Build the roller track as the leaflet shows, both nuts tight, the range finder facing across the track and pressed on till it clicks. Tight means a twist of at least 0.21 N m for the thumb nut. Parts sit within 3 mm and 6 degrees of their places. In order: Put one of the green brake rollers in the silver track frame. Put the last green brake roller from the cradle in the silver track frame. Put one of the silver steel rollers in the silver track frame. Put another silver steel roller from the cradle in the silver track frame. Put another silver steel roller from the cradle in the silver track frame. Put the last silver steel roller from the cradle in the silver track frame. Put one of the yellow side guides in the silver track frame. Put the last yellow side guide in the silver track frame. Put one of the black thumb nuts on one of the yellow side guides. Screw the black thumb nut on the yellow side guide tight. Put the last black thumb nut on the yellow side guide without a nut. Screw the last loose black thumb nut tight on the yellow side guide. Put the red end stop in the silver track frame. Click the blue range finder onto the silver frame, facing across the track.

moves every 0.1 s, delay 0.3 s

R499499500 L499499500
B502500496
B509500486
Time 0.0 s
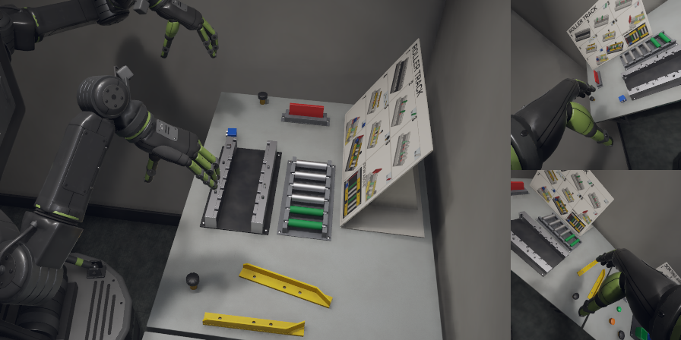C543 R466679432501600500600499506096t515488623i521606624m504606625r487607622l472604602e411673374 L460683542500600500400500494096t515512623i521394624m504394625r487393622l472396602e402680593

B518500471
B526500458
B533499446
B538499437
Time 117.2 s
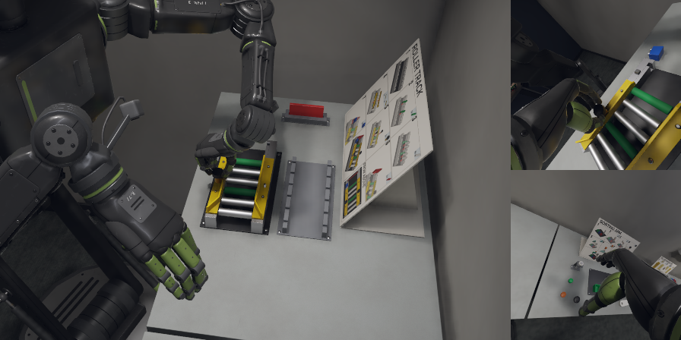C543 R467653364501600500588499452096t515488623i521606624m504606625r487607622l472604602e390647344 L479726484500600499581500441021t515471624i524435625m506435626r490458556l478459551e497656536

L500498500500519499500
hold
hold
hold
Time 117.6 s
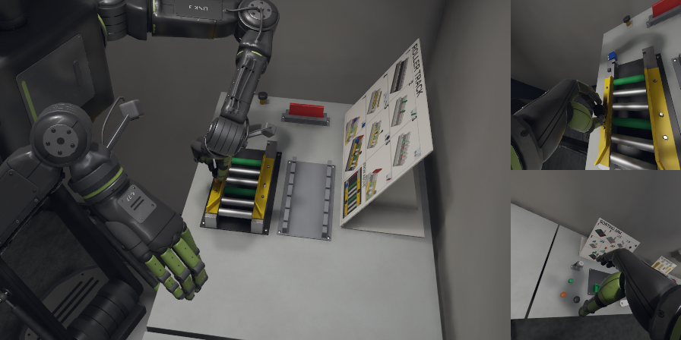C543 R467653364501600500588499452096t515488623i521606624m504606625r487607622l472604602e390647344 L479726483499600500531500405021t515471624i524435625m506435626r490457556l478458551e500653525

Lt500493498i499504499m500504498
L500498501499496500500t501500500i500499500m500501500
L500498501499485500500t500502500i500498500m500498500e499499506
L500499501500473499500t500504500i500496500m500496500
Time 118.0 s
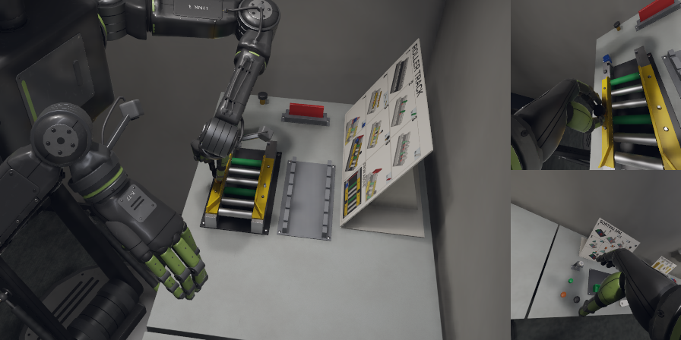C543 R467653364501600500588499452096t515488623i521606624m504606625r487607622l472604602e390647344 L479726483499600500525500403021t515471624i524435625m506435626r490457556l478458551e500652524

L500500501500462499500t500507500i500494500m500493499r500501502l500501501
L499500501500454500500r500504504l501503503e496502525
L499499502500451500500t501503500i500498500m501497499r500501505l501502505
L499499502499451500500m501500500r500501503
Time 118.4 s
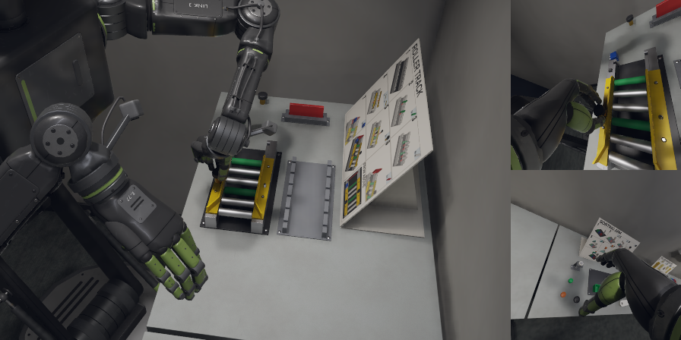C543 R467653364501600500588499452096t515488623i521606624m504606625r487607622l472604602e390647344 L479726483500600500544500410026t514473624i524432625m505432626r490457556l478458551e499652527

L499499502499451500500r500499504l500500502
L499499501500451500500r500499503l500500502e486498539
L499500501500451501500r500499503
L499500501500451501500r500500502l500500502
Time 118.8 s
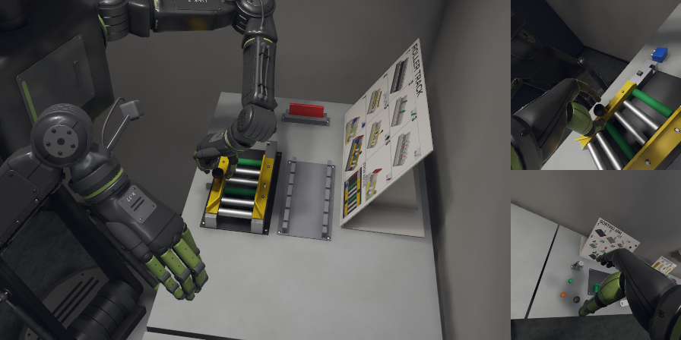C543 R467653364501600500588499452096t515488623i521606624m504606625r487607622l472604602e390647344 L479726484500600500592500461036t515478624i524428625m506427625r490459561l479461555e497653540

L498499502500451500500
L498499501500451499500r500501501l501500502e475493539
L498499501500451499500r500501501
L498499501499452500500
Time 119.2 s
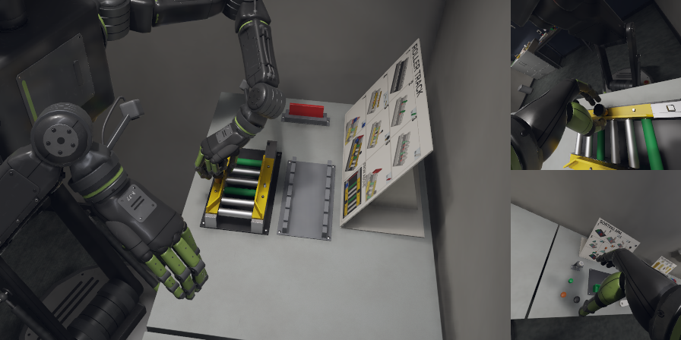C543 R467653364501600500588499452096t515488623i521606624m504606625r487607622l472604602e390647344 L479726484499600500594500534035t515478624i524428625m506428625r490458564l478461557e489653557

L498499500499458500500
L498500500500465500500r500500501
L498500500500468500500
L498499500500469500500
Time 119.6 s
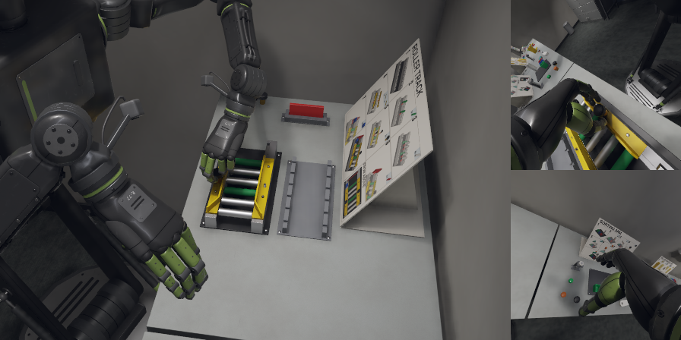C543 R467653365501600500588499452096t515488623i521606624m504606625r487607622l472604602e390647344 L479726484500600500546500589035t515478624i524428625m506428625r490459565l479461559e478650572

L498498500500470500500
L498498499500480500500
L499499500500491499500
L500499500500498499500
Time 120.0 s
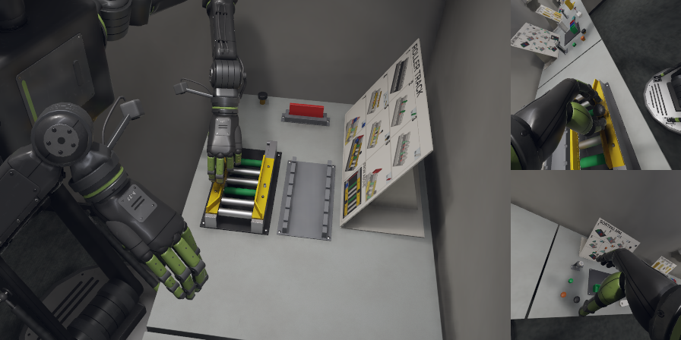C543 R468653364501600500588499452096t515488623i521606624m504606625r487607622l472604602e390647344 L479727484499600500498500600035t515478624i524428625m506428625r490460566l479461559e472649578

hold
Lt500497500i500504500m500504500
Lt500496500i500505500m500505500
Li500505500m500505500
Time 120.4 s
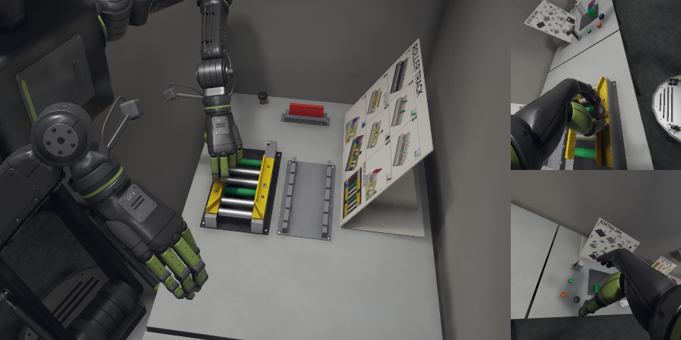C543 R467653364501600500588499452096t515488623i521606624m504606625r487607622l472604602e390647344 L478726484500600500479500598035t515478624i524428625m506428625r490460566l479461559e471650579

Lt500497500i500505500m500505500
Lt500497500i500505500m500505500
Li500506500m500506500
L499500501500501500500t500501500i500502499m500501499
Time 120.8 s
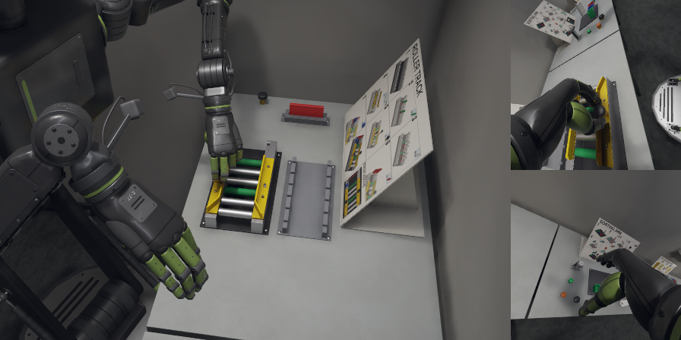C543 R468653364501600500588499452096t515488623i521606624m504606625r487607622l472604602e390647344 L479726484500600499480501598027t515475624i524433625m506432625r490460566l479461559e471650579

L499500501500510500500t500496499i499503499m500503498r500500499
L499500502500521500500t501489497i499505498m500505497r500500497l500500498
L500500501500528500500t501486497i498508498m499508498
L500499501500531500500t500488497m499507497r500500497l501500497
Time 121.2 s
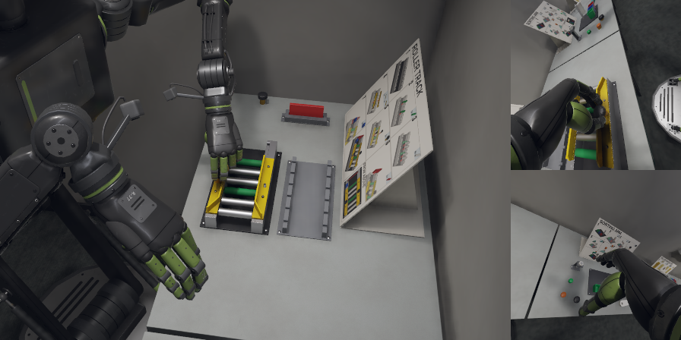C543 R467653364501600500588499452096t515488623i521606624m504606625r487607622l472604602e390647344 L479726484500600499480501598023t515474624i524436626m507435626r490460566l479461559e471650579

L499499501500532500500i499509497r500500497
L500499500500537500500r500500497l501499498
L500499500500543500500r500500497l500500498
L500499500499548500500t499489497r500500497l500500498
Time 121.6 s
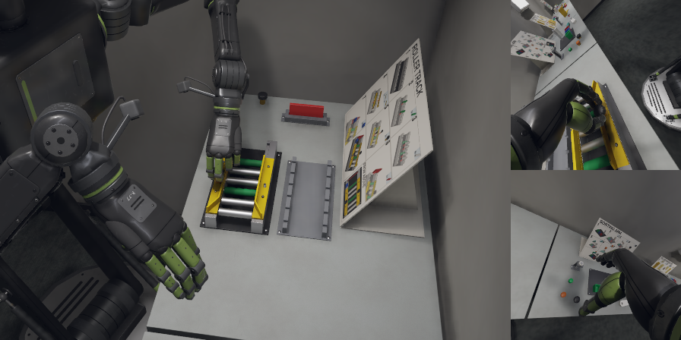C543 R467653364501600500588499452096t515488623i521606624m504606625r487607622l472604602e390647344 L479726484500600500517500598021t517471624i524435626m506436625r490460563l479461557e474649576

L500499500499550500500
L500498500500550500500t498489497i498508498r500499497l500499498
L500498500500550500500
L500499499500550500500e522504457
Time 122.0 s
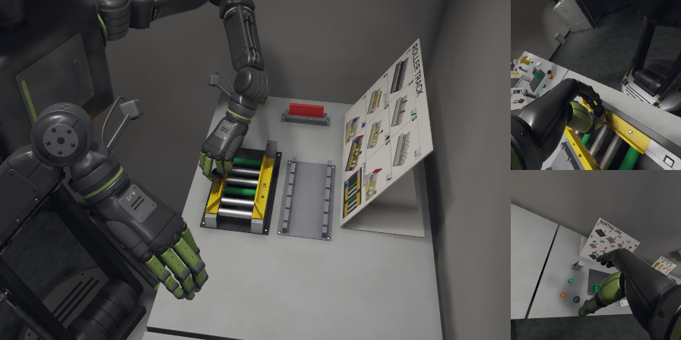C543 R467653364501600500588499452096t515488623i521606624m504606625r487607622l472604602e390647344 L479726484500600499572500570020t516471624i524436625m506436625r490460560l479461554e482652567

L500499499500550499500r499499499l500499499
L500498499500550499500
L500498499500550499500e513498460
L500499499500549499500m501506498r500499499l500499499
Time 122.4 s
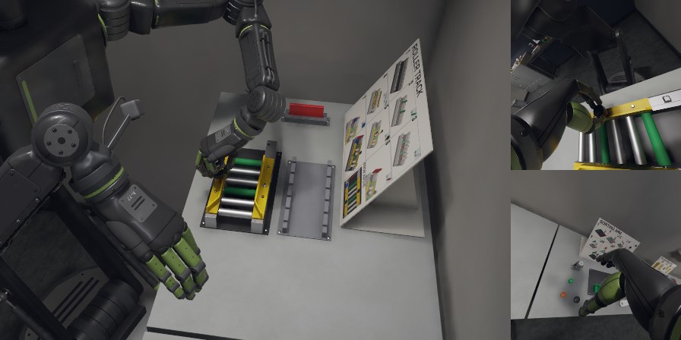C543 R468653364501600500588499452096t515488623i521606624m504606625r487607622l472604602e390647344 L479726484499600499600501502020t516471624i524436625m505436625r491459557l479460552e492655550

L500499499500549499500
L500498499500546499500
L499498499500539499500e505490474
L499499499500527499500e505483480
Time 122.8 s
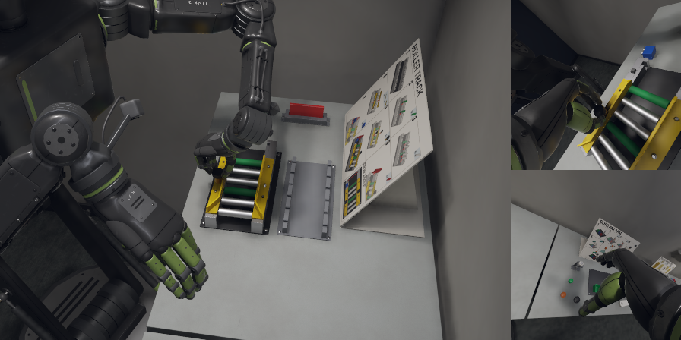C543 R468653364501600500588499452096t515488623i521606624m504606625r487607622l472604602e390647344 L479726484499600499575500434020t516471624i524436625m506436625r490458557l478458552e498655535

L500498499500513499500
hold
hold
L500499499500499499500t499492498i499506498m500505498
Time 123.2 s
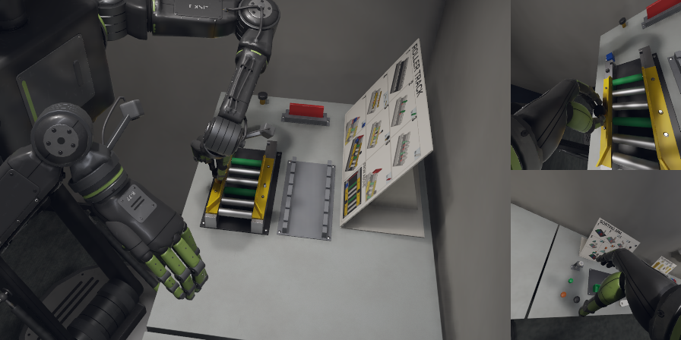C543 R467653364501600500588499452096t515488623i521606624m504606625r487607622l472604602e390647344 L479726484499600500528500404021t516471624i524436625m507436625r490457556l478458551e500652524

L500499499500496499500t500497499i500502499m500502499
L500498500499486500500t500501500i500499500m500499500
L500499500499474500500t500503500i500497500m500497500
L500499500500462500500t500505500i499495500m500496500
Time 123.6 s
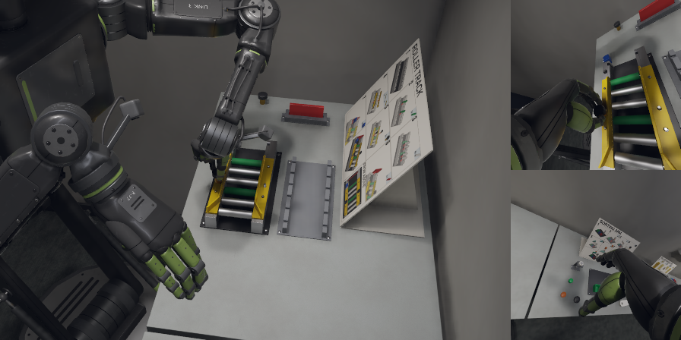C543 R467653364501600500588499452096t515488623i521606624m504606625r487607622l472604602e390647344 L479726484500600500525500403021t515471624i524436625m507435625r490457556l478458551e500651524

L499499501500455500500t500506501i499493500m500495500r500500503l501502502e496501524
L500499502500452500500r500501504l500501503
L500499502500451500500i500498500r500502507l500501504
L499500502500451500500r500501504l500501503
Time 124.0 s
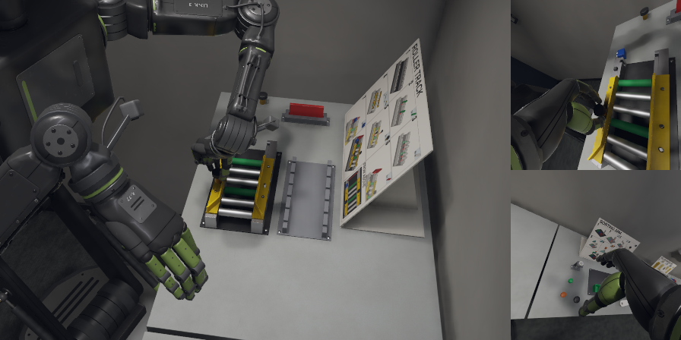C543 R467653364501600500588499452096t515488623i521606624m504606625r487607622l472604602e390647344 L479726483500600499558500419028t515474624i524432626m507431626r490457556l478458551e499653529

L499500502500451500500r500500504l501503504e486499538
L499499501500451500500i500501500r500500502l501502503
L499499501500451500500r500500502
L498499501500451500500r500500502l500500501
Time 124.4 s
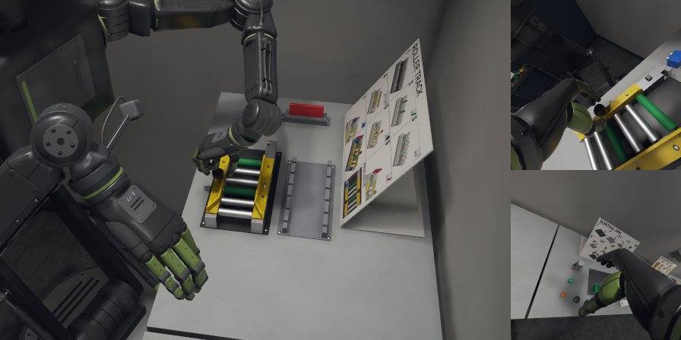C543 R467653364501600500588499452096t515488623i521606624m504606625r487607622l472604602e390647344 L479726484500600500598500479036t515478625i524427626m507427626r490459562l478460555e495653544

L498499501500451500500l500500501e476492537
L498500501500451500500r500501501
L498500501500452500500l500499501
L497500501500459500500
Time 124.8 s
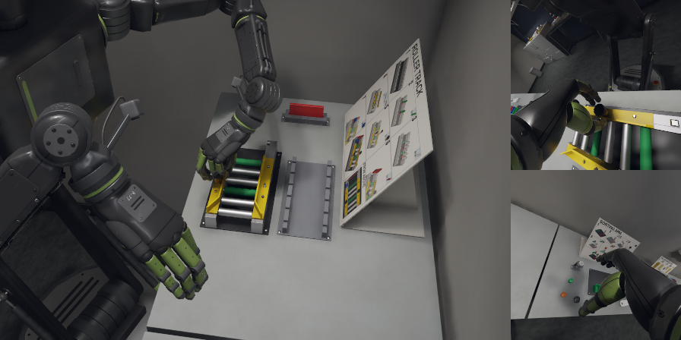C543 R467653364501600500588499452096t515488623i521606624m504606625r487607622l472604602e390647344 L479726484500600500586500551036t515479625i524428626m507427626r490459565l479462558e486652561

L498499500500465499500
L498499500500468499500
L497499500500469500500
L497499500500470500500
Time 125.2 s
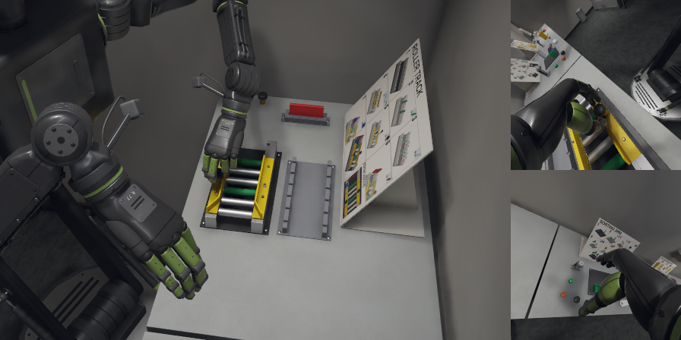C543 R467653365501600500588499452096t515488623i521606624m504606625r487607622l472604602e390647344 L479727484499600500533500594036t515478625i524428626m507427626r490460566l478461559e476649574

L499498499499479500500
hold
L500499500
hold
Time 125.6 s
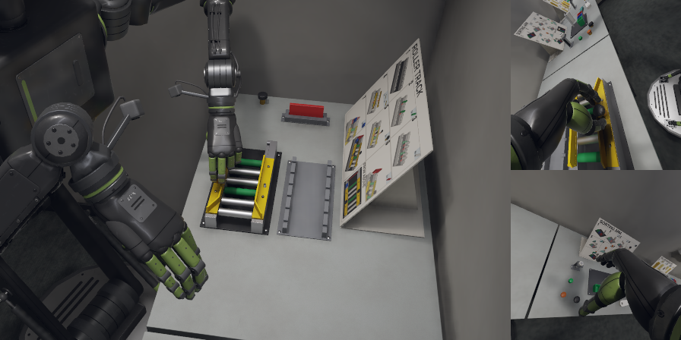C543 R468653364501600500588499452096t515488623i521606624m504606625r487607622l472604602e390647344 L478727484500600500487500599036t515478625i524428626m507427626r490460566l478461559e471649578

Lt500495500i500504500m500504500
Lt500494500i500506500m500506500
Lt500494500i500506500m500506500
Lt500494500i500506500m500506500
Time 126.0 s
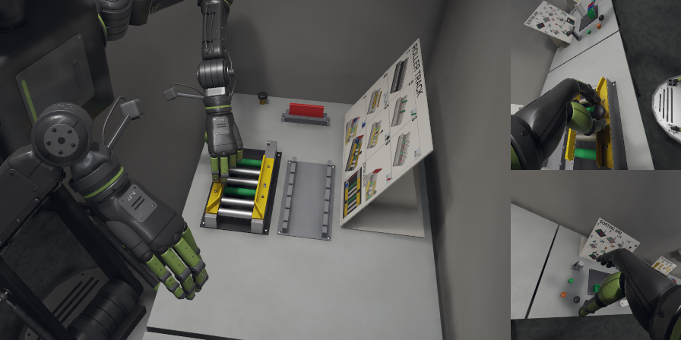C543 R468653364501600500588499452096t515488623i521606624m504606625r487607622l472604602e390647344 L479726484500600499480501598036t515478625i524428626m507428626r490460566l478461559e471649578

Lt500495500i500506500m500506500
Lt500499499i500501499m500502499
Lt500493498i499503499m500503498
Lt501487496i499505498m499505497r500500497l501500497
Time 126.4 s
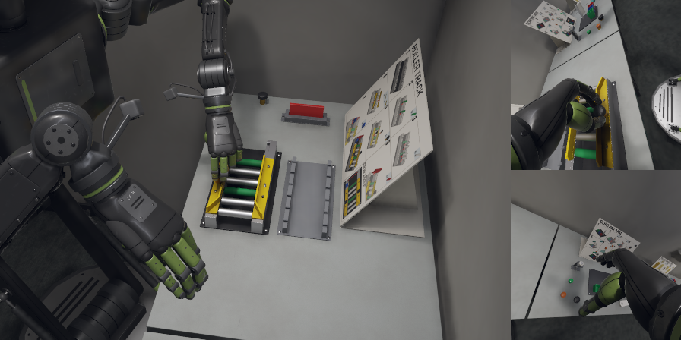C543 R467653364501600500588499452096t515488623i521606624m504606625r487607622l472604602e390647344 L479726484500600499480501598023t515472625i524435626m507434626r490460566l478461559e471649578

Lt501484495i499507498m499507497
L499499501500509500500i499507498r500500497
L500500501500522500500r500500497l501500498
L500500500500529500500i499508498r500500497l501500498
L500499500500531499500r500500497l500500498
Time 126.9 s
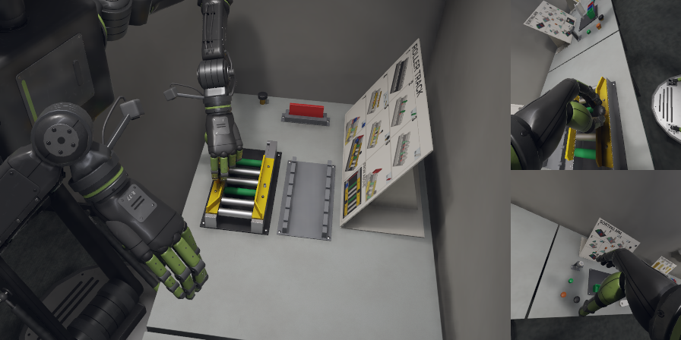C543 R467653364501600500588499452096t515488623i521606624m504606625r487607622l472604602e390647344 L478727484500600499482501598020t515471624i524436625m506435625r490460563l479461557e471649578

L500499500500532499500m500507498r500500497l500500498
L500499500500536500500
L500499500500543500500r500499498l500499498
L500499500500548500500
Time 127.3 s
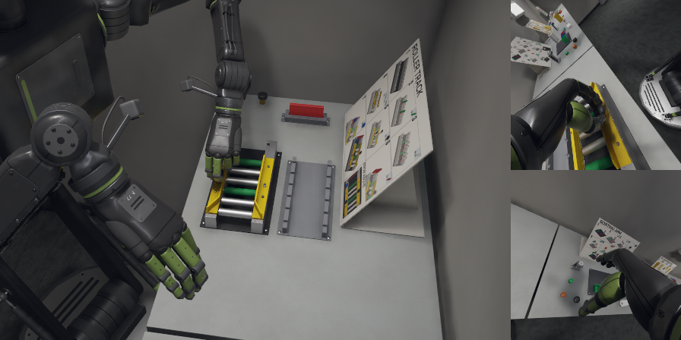C543 R467653364501600500588499452096t515488623i521606624m504606625r487607622l472604602e390647344 L479727484500600500524500597020t516470624i524436625m506435625r490460560l479461554e474649576

L500499500500550500500
L500499500500550500500t499487496r499499499l500499499
L500499500500550500500
L500499500500550499500
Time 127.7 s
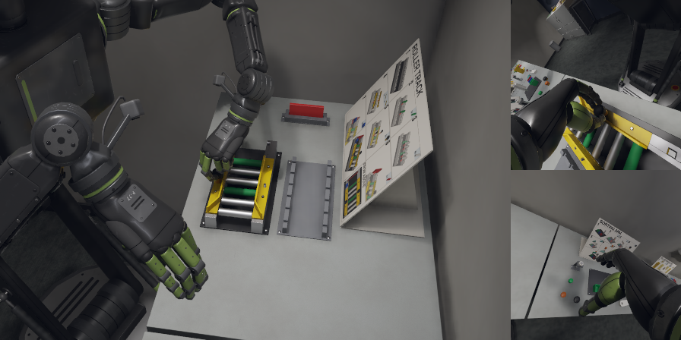C543 R468653364501600500588499452096t515488623i521606624m504606625r487607622l472604602e390647344 L479727484500600500578500563020t516470624i524436626m506435625r491460558l479460552e483651566

L500499499500550499500r500499499l500499499
L500499499500550499500e516501458
L499499500500550499500
L499499500500550499500r500498499
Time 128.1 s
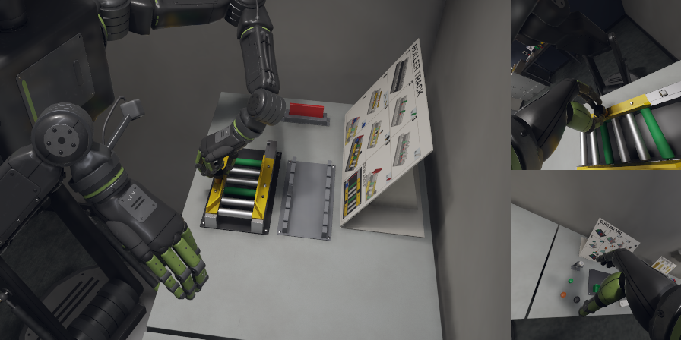C543 R468653364501600500588499452096t515488623i521606624m504606625r487607622l472604602e390647344 L479727484500600499600500494020t516470624i524436626m506435625r490459557l478459552e492655550

L500499499501550499500e508497465
L499499499500546499500
L499499500500539499500e504494477
L500499500500527499500
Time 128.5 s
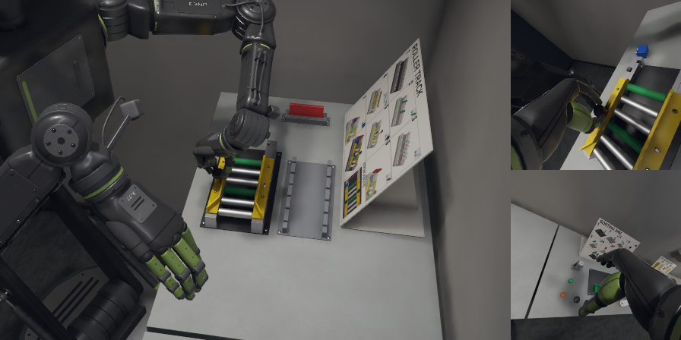C543 R468653364501600500588499452096t515488623i521606624m504606625r487607622l472604602e390647344 L479727484499600499569500428020t516471624i524436626m506436625r490457556l478458551e498656535

L500498500500513499500e502493491
hold
hold
hold
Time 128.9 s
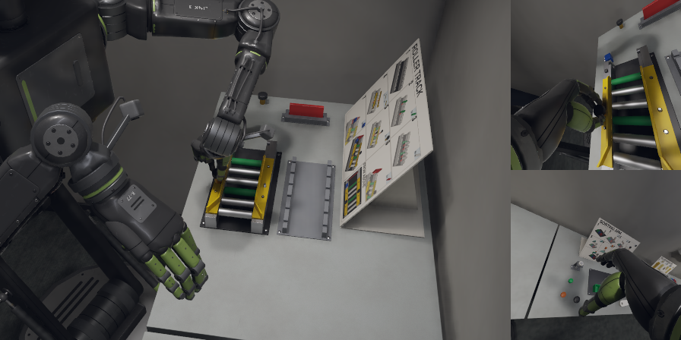C543 R467653364501600500588499452096t515488623i521606624m504606625r487607622l472604602e390647344 L479726484499600500526500404020t515470624i524436626m506436626r490457556l478458551e500653525

L500499500500499499500t499493499i499504499m500504499
L499499500500496499500t501500500i500500501m500501500
L500499500500486500500t500502500i500498500m500498500
L500499500500474500500t500504500i500496500m500496500
L500499501500463500500t500507500i500493499m500493499r500501502l500501501
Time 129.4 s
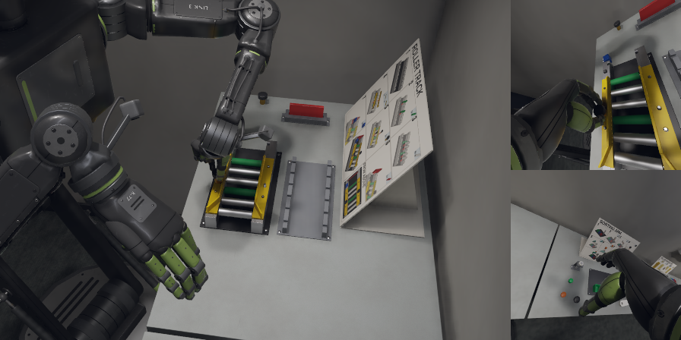C543 R467653364501600500588499452096t515488623i521606624m504606625r487607622l472604602e390647344 L479726483500600500526500403020t515471624i524436626m506435626r490457556l478458551e500652524

L499499502500455500500i499493499m500494499r500504504l501503503
L499500502500452500500i499496499m500497499r500501505l500501504e493502532
L499500502500451500500t500501500i500499500r500501503l500501503
L500499501500451500500i500501500r500499505l501501505
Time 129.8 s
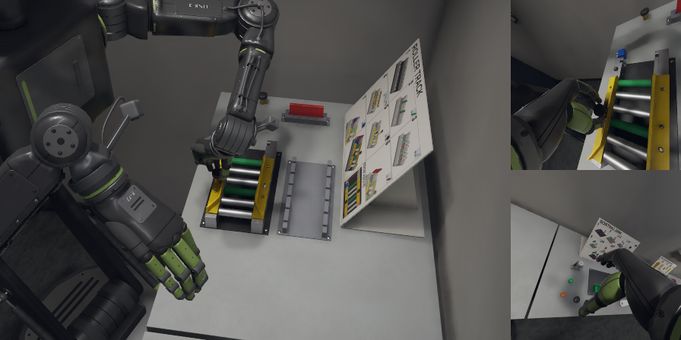C543 R467653364501600500588499452096t515488623i521606624m504606625r487607622l472604602e390647344 L479726483500600500558500419029t515475624i524431626m506430626r490457556l478458551e499654529

L500499501500451500500e486497540
L499499502500451500500l501500504
L498499502500451500500r500500502l500500502
L498499501500451500500
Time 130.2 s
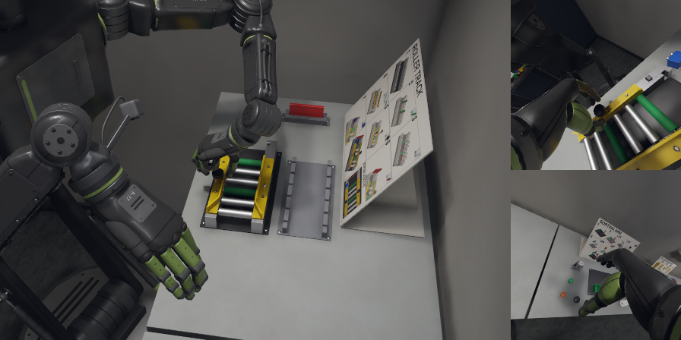C543 R467653364501600500588499452096t515488623i521606624m504606625r487607622l472604602e390647344 L479726484500600500598500479036t515478624i524427625m506427625r490459561l478461556e495655544

L498500501500451500500r500501501e476492537
L498500501500451499500r500501501
L498499500500453499500
L498499500499459500500
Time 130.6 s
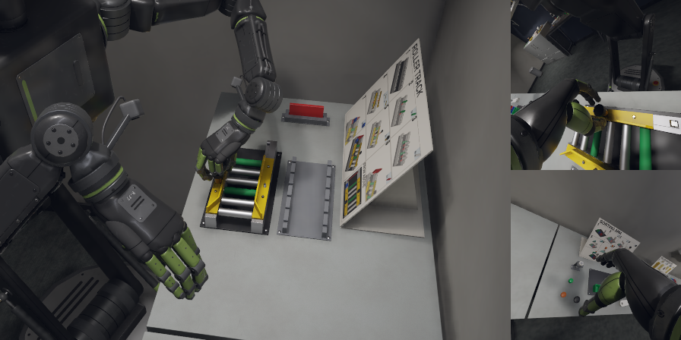C543 R467653364501600500588499452096t515488623i521606624m504606625r487607622l472604602e390647344 L479726484500600500586500551036t515478624i524428625m506427625r490459565l479461559e486653561

L498499500499465500500
L497499500500468500500
L497499500500469500500
L498499500500470500500
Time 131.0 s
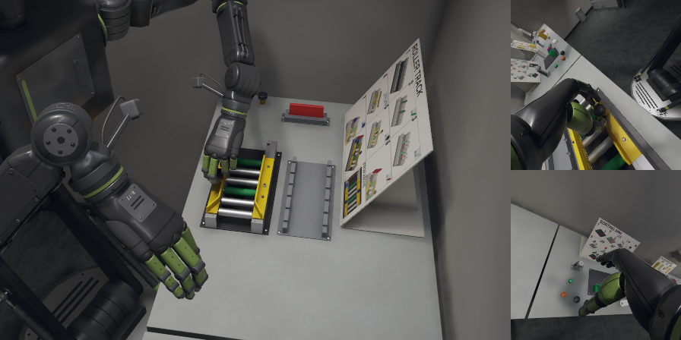C543 R467653365501600500588499452096t515488623i521606624m504606625r487607622l472604602e390647344 L479727484500600500533500594036t515478624i524428625m506427625r490460566l479461560e476650574

L499499500500479500500
hold
L500499500
hold
